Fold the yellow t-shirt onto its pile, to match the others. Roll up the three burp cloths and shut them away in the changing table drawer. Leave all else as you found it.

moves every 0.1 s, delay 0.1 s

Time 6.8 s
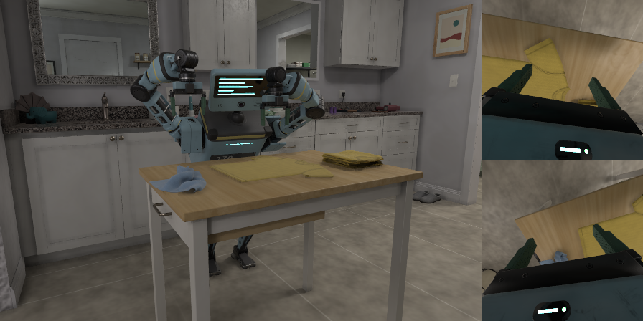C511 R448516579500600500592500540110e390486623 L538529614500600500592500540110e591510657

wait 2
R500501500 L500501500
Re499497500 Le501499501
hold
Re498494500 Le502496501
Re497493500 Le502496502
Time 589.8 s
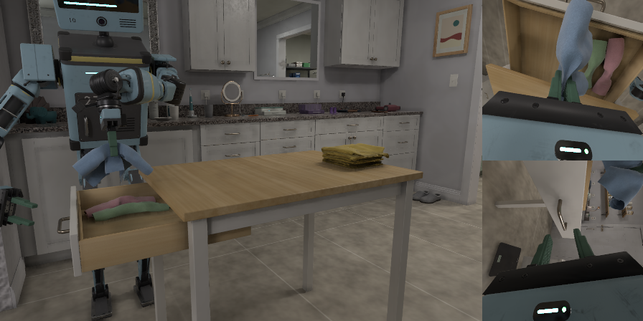C511 R350582471596520479523403513042e263536542 L408541484510598482453521586006e435491564

hold
hold
hold
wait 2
L501502497498500499500
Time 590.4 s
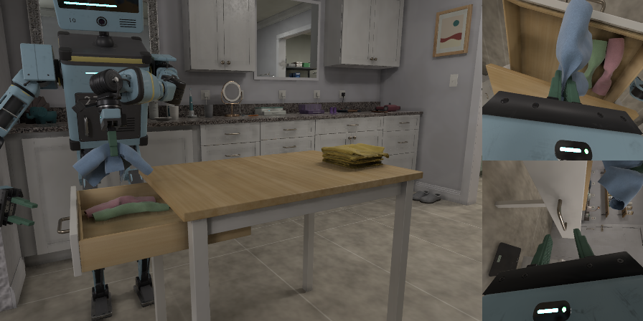C511 R350582471596520479523403513042e263536542 L408541484510598482453521586006e435491564

L501505493496500498500
L502507492496500498500
L502507491496500497500
L503508490495500497500
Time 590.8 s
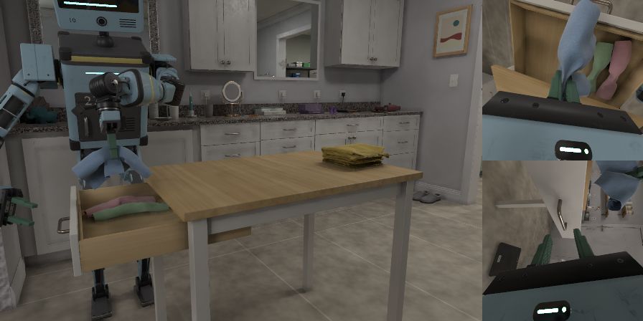C511 R350582471596520479523403513042e263536542 L409544480513596476454527585006e433492564

L503508489495500498500
L504509490495500498500
L504508490495500497500
L504508491495500497500
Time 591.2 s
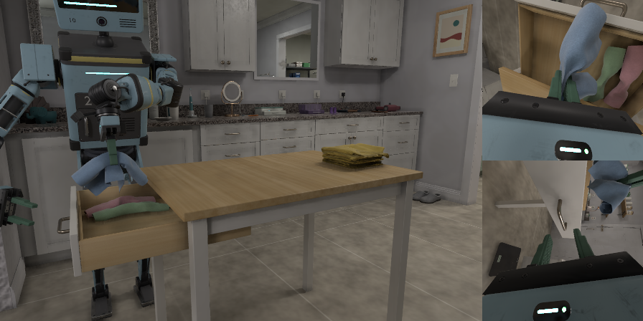C511 R350582471596520479523404513042e263536542 L411548476517594469455535582006e432493564

L504508491496500498500
L505509492496500498500
L505508493496500498500
L505509493496500498500
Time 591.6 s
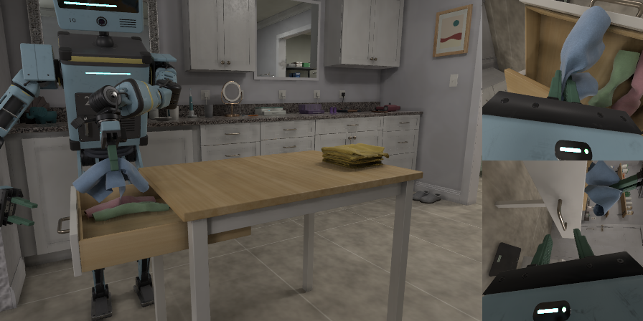C511 R350582471596520479523403513042e263536542 L413552472520591463457542580006e430495564

L505509492497500498500
L505510493497500498500
L504510493496501498500
L503512493496500499500
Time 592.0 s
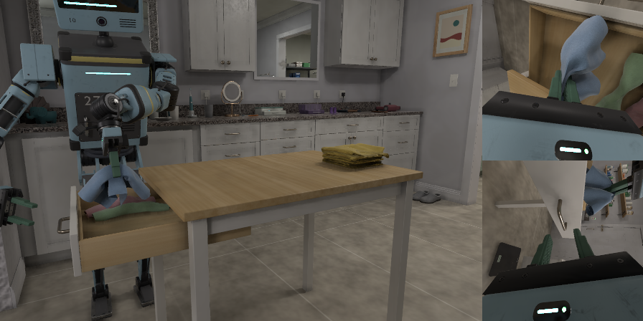C511 R350582471596520479523403513042e263536542 L415556469523588459458547578006e428497564

L503513493496500498500
L503513493496500498500
L504514494496500498500
L503514495497500498500
